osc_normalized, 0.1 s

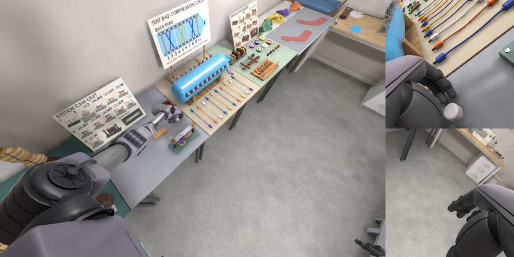R 455 -425 329, 0 0 -100, 100 0 0, 96, tips 15 -12 123, 26 105 124, 5 106 125, -16 106 122, -40 102 103. L 518 516 16, -1 -1 -100, -100 3 1, 40, tips 15 -20 124, 23 -74 125, 5 -75 125, -11 -40 66, -27 -37 60. Base. Head 45 62. Camera 205 45 916, 33 33 -88, 71 -71 0

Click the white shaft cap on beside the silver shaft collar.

[0.000, 0.000, 0.000, 0.000, 0.000, 0.000, -1.00, 0.000, 0.000, 0.000, 0.000, 0.000, 0.000, 0.000, 0.000, 0.000, 0.000, 0.000, 0.000, 0.000, 0.000, 0.000, 0.000, 0.000, 0.000, 0.000, 0.000, 0.000, 0.18, 0.000, 0.000, 0.000, 0.000, 0.000, 0.000, 0.000, 0.000, 0.000, 0.000, 0.000, 0.000, 0.000, 0.000, 0.000, 0.000, 0.000, 0.000, 0.000, 0.000]
